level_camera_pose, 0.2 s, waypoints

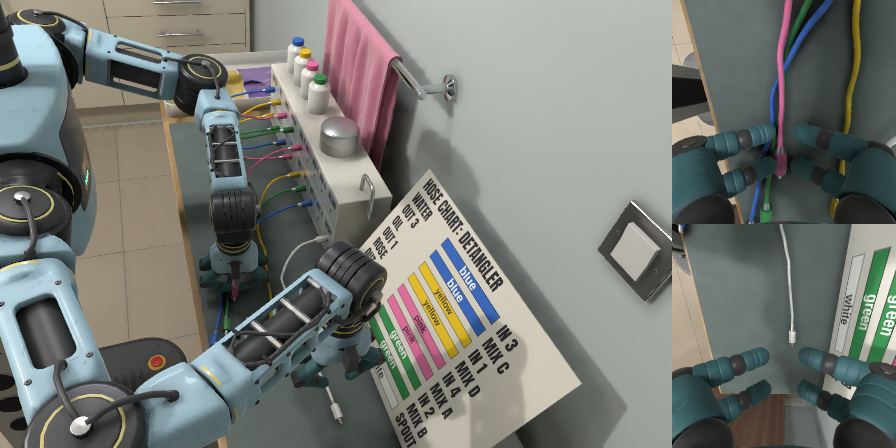R 65 679 385, 0 100 0, 94 0 34, 24, tips 19 -20 109, 19 20 109, -19 20 109, -19 -20 109. L -114 793 632, -3 99 13, 98 1 19, 14, tips 19 15 109, 19 -15 109, -19 -15 109, -19 15 109. Base. Camera 1590, 7 69 72, 99 -10 0
R516670346500600500594500534024t500500500i500500500m500500500r500500500 L472698408497599513598501519014t500500500i500500500m500500500r500500500 B500500500

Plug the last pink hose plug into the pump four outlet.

R516670346500600500594500533025i500501499r500499499 L473698409496599513597501523014t500500499
